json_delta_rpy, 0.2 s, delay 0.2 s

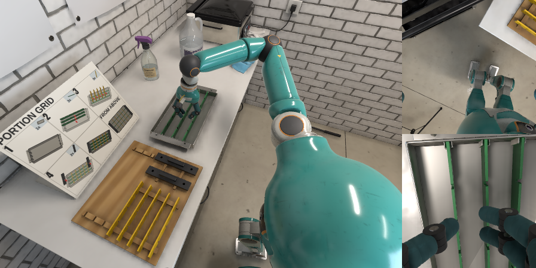R 443 -406 101, 10 -2 -100, 96 -25 10, 19, tips 0 -19 145, 12 18 146, -12 18 146. L 367 236 355, 0 0 -100, 19 -98 0, 126, tips 0 75 145, 12 -74 147, -12 -74 147. Base. Camera 332 183 730, 5 -62 -79, -99 -10 2

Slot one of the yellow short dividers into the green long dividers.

{"right": {"position": {"x": 21.7, "y": 55.1, "z": 3.9}, "rotation": {"roll": -0.2, "pitch": 0.0, "yaw": -0.5}, "grip": 0.16}}
